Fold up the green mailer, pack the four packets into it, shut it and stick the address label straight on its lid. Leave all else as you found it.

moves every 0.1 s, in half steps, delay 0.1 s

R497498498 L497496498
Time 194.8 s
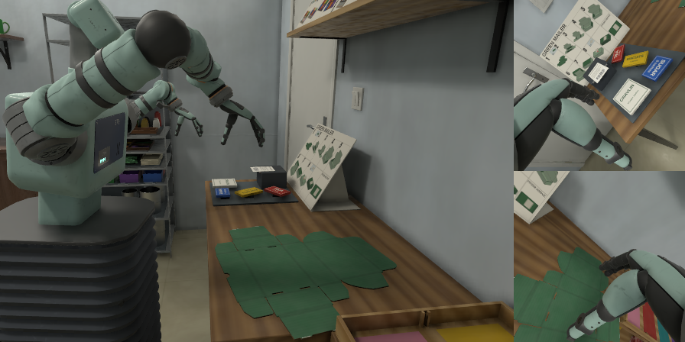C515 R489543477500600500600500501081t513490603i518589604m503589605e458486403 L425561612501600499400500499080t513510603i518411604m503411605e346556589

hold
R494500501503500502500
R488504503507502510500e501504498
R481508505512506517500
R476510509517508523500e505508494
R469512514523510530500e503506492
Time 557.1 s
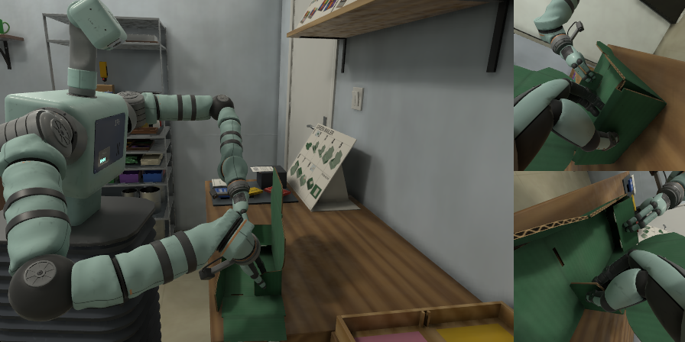C515 R504609417545589504493499600000t513533604i518542605m504543605e424574357 L493605468532593482493521597032t512483604i517438605m504438605e466527557

Lt502494499i500504499
Lt502497500i500502500
L498500499
L498504499504500501500t502492499i500504499m500501499
L499506502509500502500t502489498i500506499m500502499
L499508502510500500500t502490498
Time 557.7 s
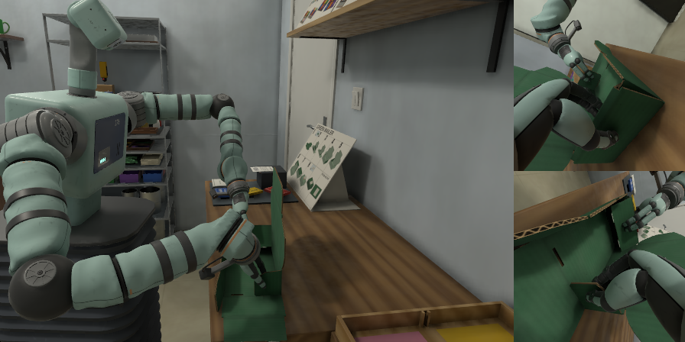C515 R504609417545589504493499600000t513533604i518542605m504543605e424574357 L493605468531594484493519598029t512481604i517440605m504439605e466525555

L499508502510500500500t502491499i500507499m500503500
L499504502507500500500t502495499i500506499m500502500
Lt501498500i500503500
Lt501501500i500501500m500499500
Lt501502501i501500500
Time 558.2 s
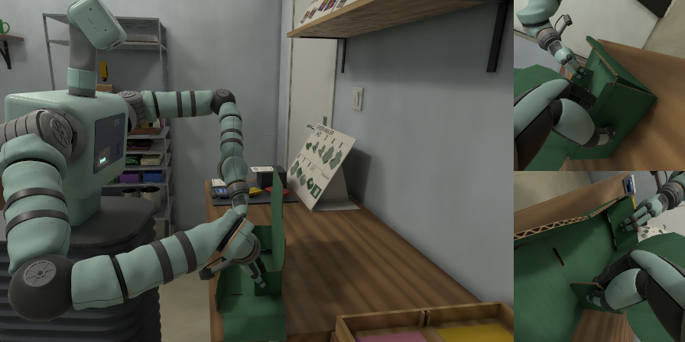C515 R504609416545589504493499600000t513533604i518542605m504543605e424574357 L493607468531595490493513599023t513477604i517442605m504442604e467522551

Lt501499500i500502499
L499502502t501488498i500509498m500503500
L499506504503500500500t502476491i500515495m500507498
L499506504504500501500t502477491i500515495m500507498
L500504503504500501500t503478491i499515495m500508498
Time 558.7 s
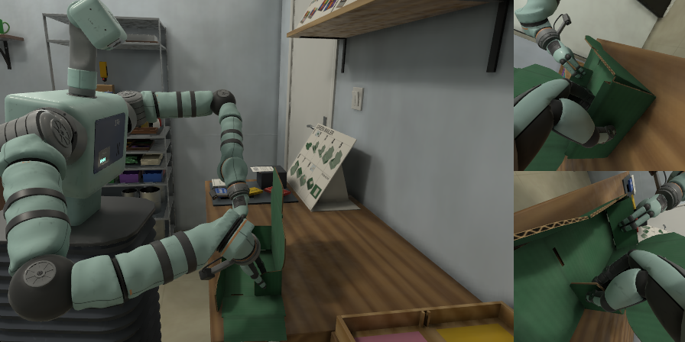C515 R504609417545589504493499600000t513533604i518542605m504543605e424574357 L493608469531595491493511599012t513471602i518447604m504445603e467522551

L502504501i499516494m500507498
L502504501503500500500
L503506502503500500500t502484494i500514496m500505499
L503508502504500501500t502488496i500510497m500504499
L502508504t502491498i500507498m500502500
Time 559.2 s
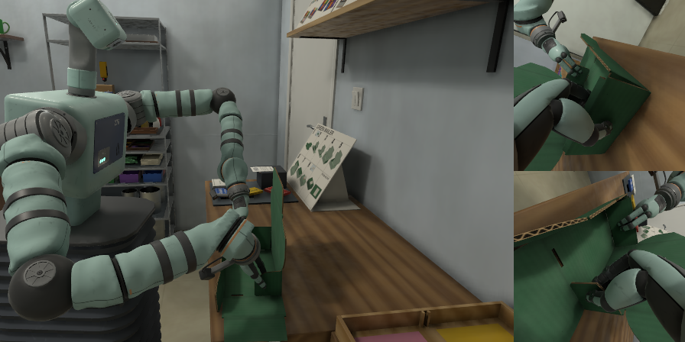C515 R504609416545589504493499600000t513533604i518542605m504543605e425574357 L493609469531595494493509599008t513469602i518448604m504448603e468521549

Lt501496500i500505499m500501500
Lt501500500i500503499m500500501
Lt501502501i500501500m500499501
L502506504t500504501i499499500
Lt500504501m500499500
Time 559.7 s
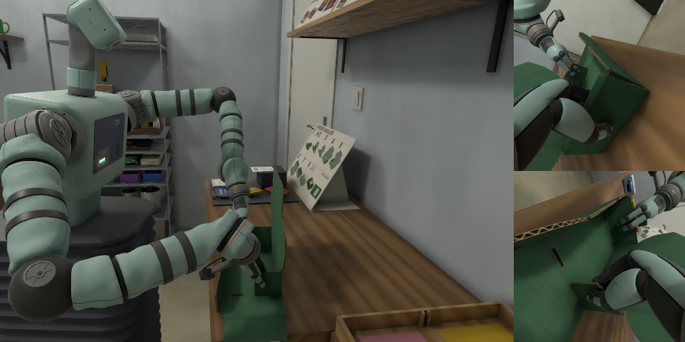C515 R504609416545589504493499600000t513533604i518542605m504543605e425574357 L494610469530595495493508599012t513471603i518446605m504446605e468521548

L499498504m500499500
L499494504t500503501i500500501
L499494504m500501501
hold
Li501503500
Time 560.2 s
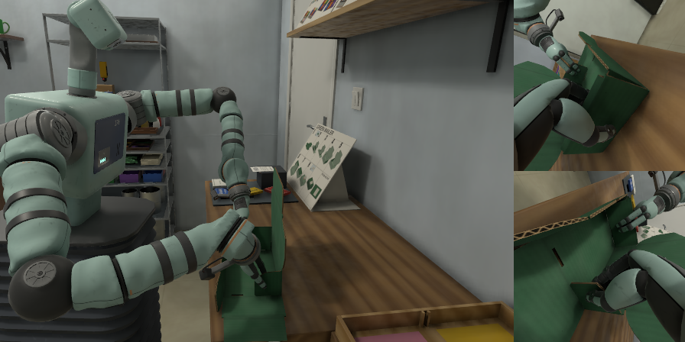C515 R504609416545589504493499600000t513533604i518542605m504543605e424574357 L494609470530595495493507599019t513476604i518444606m504444606e468520549

hold
Lm500503499
Rt504526487m500493496 Lt500498500i500504499
Lt500495500i499503499m500502499
hold
Lt500496500
Rm501494497 Lt500496500
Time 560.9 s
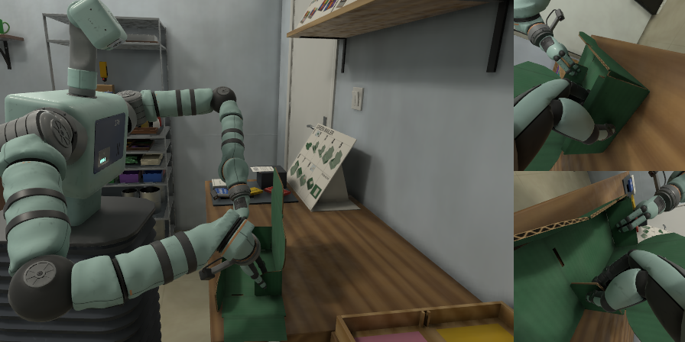C515 R504609416545589504493499600000t513533604i518542605m502543605e424574357 L494609470530595495493507599014t513472604i518445606m504445606e468520549

Lt500496500
Lt500500499
Lt500495498i500507498m500504499
Lt501489496i500511497m500506498
Lt501485494i500513496m500507497
hold
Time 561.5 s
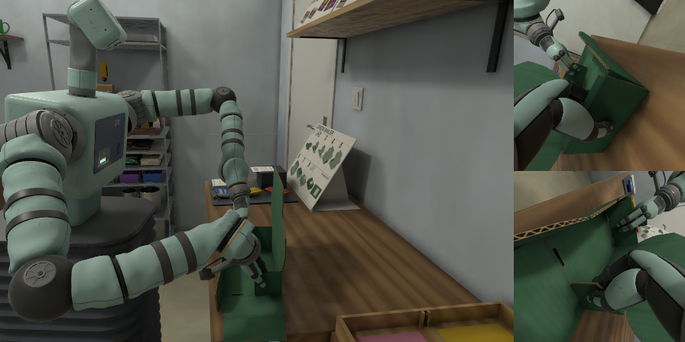C515 R504609416545589504493499600000t513533604i518542605m502543605e424574357 L494609470530595495493507599009t513468604i518447605m503447605e468520549

L499496502
hold
hold
L497500500
L497502500
L497504500
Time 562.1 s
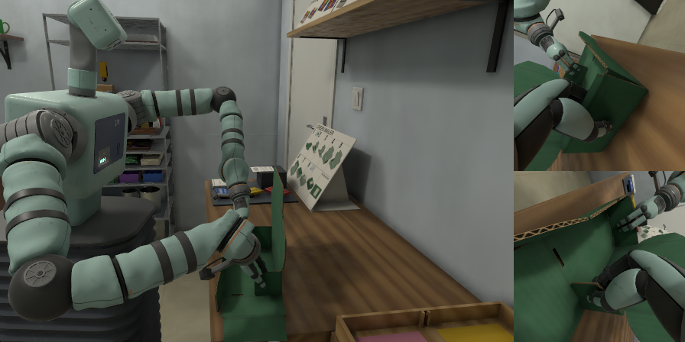C515 R504609416545589504493499600000t513533604i518542605m502543605e424574357 L494609470530595495493507599007t513467603i518448605m503447605e468521549

L498504499
L498504499
L500506500
hold
hold
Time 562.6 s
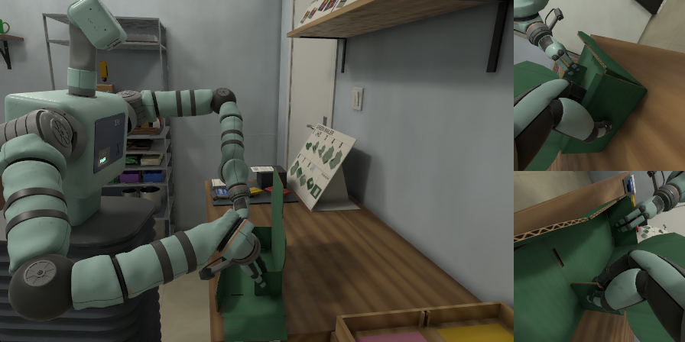C515 R504609417545589504493499600000t513533604i518542605m502543605e425574357 L494610470530595495493508599006t512467603i518449605m503448604e468521549

L500508500t503484494i499511496m500505499
Lt505475488i499517493m501508497
L500510500t505473486i499518492m501509497
L498512499
L497514498
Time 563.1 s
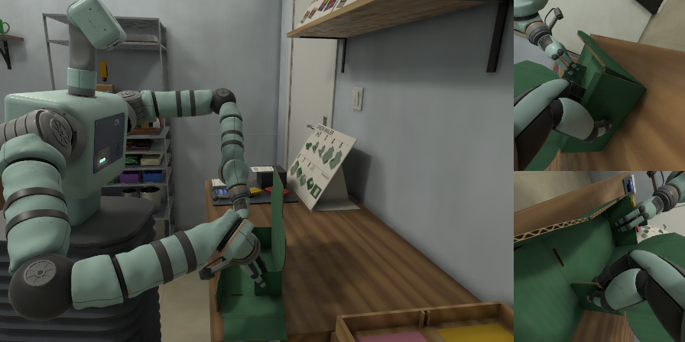C515 R504609417545589504493499600000t513533604i518542605m502543605e425574357 L494610470531595495492508599003t513466603i523451604m504450604e468522549

L496516499t503473485i492515493
Li492514494
hold
Li499517492m500508496
R500502500500500500500
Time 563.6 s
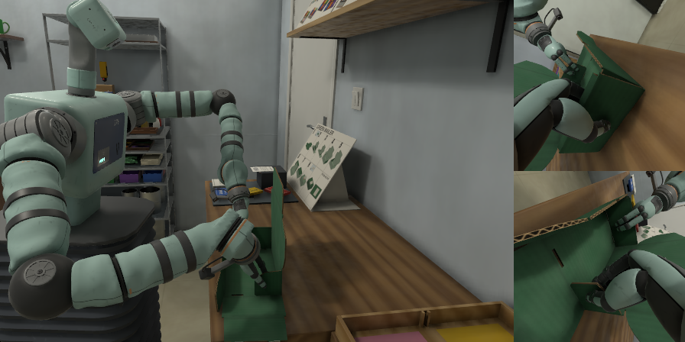C515 R504609417545589504493500600000t513533604i518542605m502543605e425574357 L493611470531595495492508599003t511466602i519451604m504450604e468523549

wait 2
L498508499t505477488i498515493m500507497
L498504499t504483492i498511495m500504498
L500500500t504487495i498508497m500503499
L499496502t503490497i498506498m500502499
Lt503492497i499505498m500502499
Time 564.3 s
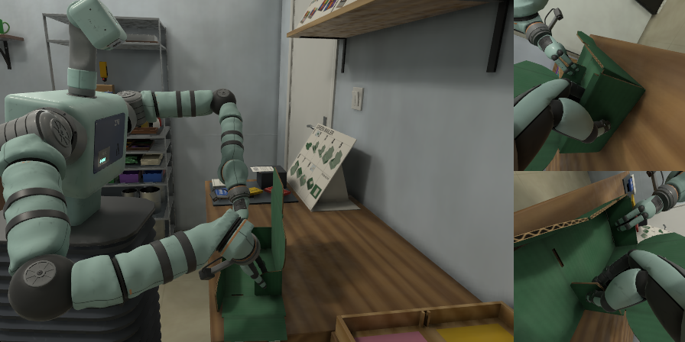C515 R504609417545589504493499600000t513533604i518542605m502543605e424574357 L493610470530595495493508599004t511466603i518450604m504449604e468522549

L500498500t502494498i500505498m500502499
Lt502495499i500504499
Lm500501500
Lt501496499i499503499
hold
Rt504526487i498482490m502493496 L502500501499500494500
L502500501498500489500t501497499i500503499
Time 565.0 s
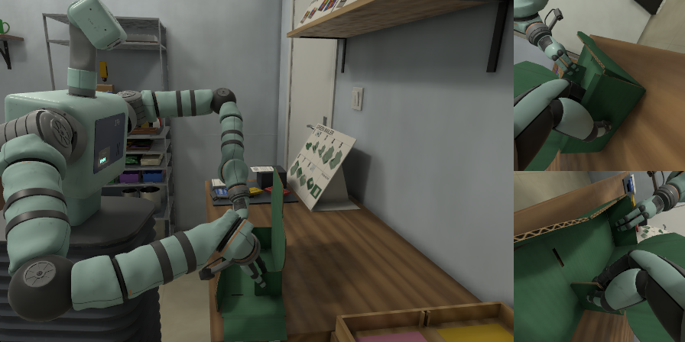C515 R504609417545589504493499600000t513533604i518542605m502543605e424574357 L494610470531595495493507599006t512467603i518449605m504448605e468522550

L502500501499498484500t500497499
L502498501501498483500
Rm499492495 L499498502501500483500t500496499
L499498502501500483500
L499496502499498482500
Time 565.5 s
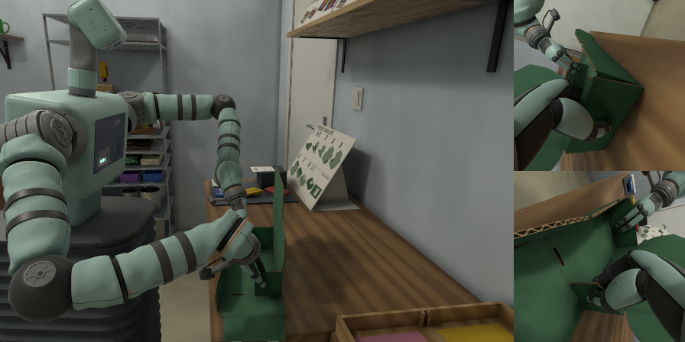C515 R504609417545589504493499600000t513533604i518542605m503543604e424574357 L494610470544589496493508599007t511468603i518449605m504448605e467529554

Rm502494497 L499496502499498482500
L499496502500498487500
hold
hold
L500500500
